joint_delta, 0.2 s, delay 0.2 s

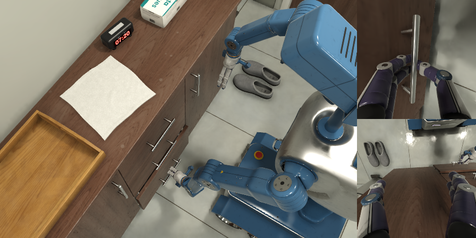R joints 148 -4 110 5 -38 -91, 505 -208 652, 0 -1 -100, 1 100 -1, 126, tips 0 -75 146, 12 74 147, -12 74 147. L joints 56 2 46 -22 38 18, 569 198 181, 69 -20 -70, -71 -1 -70, 0, tips 0 3 143, 12 -10 146, -12 -5 145. Torso joints 406. Camera 213 629 1955, 25 -36 -90, -85 -53 -2

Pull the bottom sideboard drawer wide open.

R501500502500502500500i500500500m500500500 L584506693493500493500t500480488i500516492m500515492
